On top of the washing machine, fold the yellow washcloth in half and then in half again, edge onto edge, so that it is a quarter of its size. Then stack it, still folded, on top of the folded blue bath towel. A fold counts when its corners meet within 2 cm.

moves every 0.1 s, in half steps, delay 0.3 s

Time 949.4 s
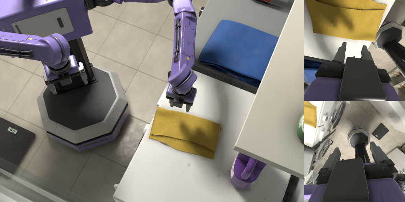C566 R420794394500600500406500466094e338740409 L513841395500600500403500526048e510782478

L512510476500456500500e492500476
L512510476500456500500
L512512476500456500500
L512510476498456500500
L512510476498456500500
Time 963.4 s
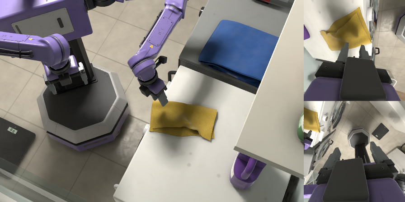C566 R420794394500600500406500466094e338741409 L496844401526595482437531572036e513788489

L540508464514542508500
L540506464512542508500
L540508464512542508500
L542508464514542508500
L542508466514542508500
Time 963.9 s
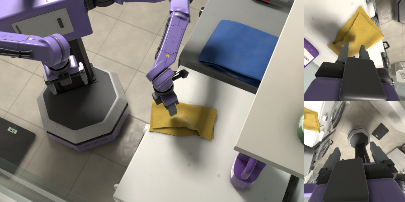C566 R420794394500600500406500466094e338741410 L506846392513598487465517592036e512788483

L542506464514542508500
L542508466514542508500
L542508466514540508500e480514440
L542516472512534506500
L542522476508528504500
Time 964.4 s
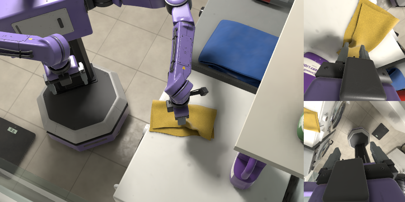C566 R420794394500600500406500466094e338741410 L514848385504600495492506600036e509788472

L542534484
L540540490
L530544496
L520542498
L510538500
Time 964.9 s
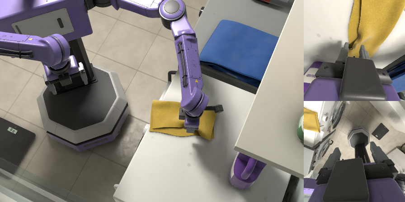C566 R420794394500600500406500466094e338741409 L523853381500600501511499599036e505792462

L504536500500500500500
L500524500
hold
hold
L500500500500500500486
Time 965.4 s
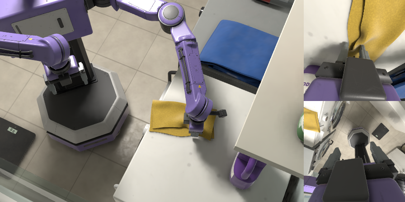C566 R420794394500600500406500466094e338741409 L526862380500600501511499599036e505795460

hold
L500500500
hold
L498498500500500500490
L500500500500500500490
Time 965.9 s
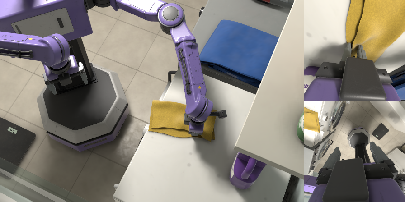C566 R420794394500600500406500466094e338741409 L526862380500600501511499599022e505795460

L500500500500500500497
hold
hold
L500500500500500500495
hold
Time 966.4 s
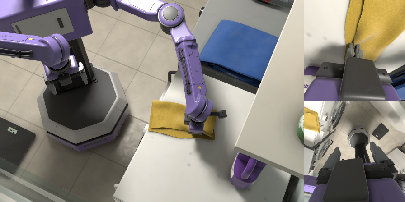C566 R420794394500600500406500466094e338741409 L526862380500600501511499599008e505795460

hold
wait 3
L500494502
L500482502
L500470504
L500464504
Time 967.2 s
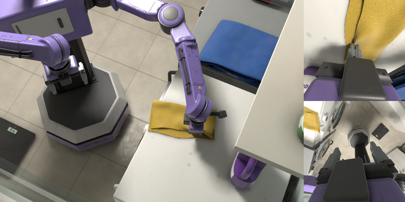C566 R420794394500600500406500466094e338741409 L526862380500600501511499599003e505795460

L500464504
L500466506
L500468508e506496510
L500468508e504492514
L500476508e504496510
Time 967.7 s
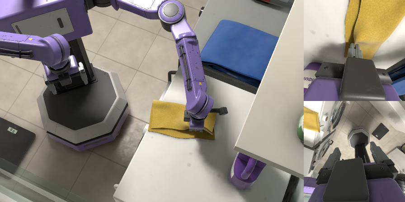C566 R420794394500600500406500466094e338741409 L526854381500600501511499599003e505792462

L500484504
hold
hold
L500500500
hold
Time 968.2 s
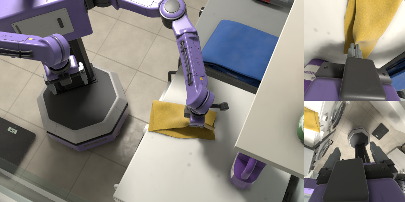C566 R420794394500600500406500466094e338741409 L526850382500600501511499599003e506791463

L500504498
L498514494
L496524488
L494528486
L494528484
L496528486
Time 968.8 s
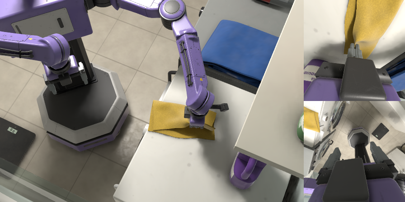C566 R420794394500600500406500466094e338741409 L526852382500600501511499599003e505792462

L496528486
L496528486
L496522486498500498523
L496512488
L496506490
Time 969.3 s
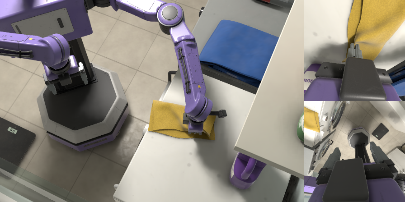C566 R420794394500600500406500466094e338741409 L525859378500600501511499599003e503794458

L496500492500500500500
L498500492
L498498492
L496496488
L494492484
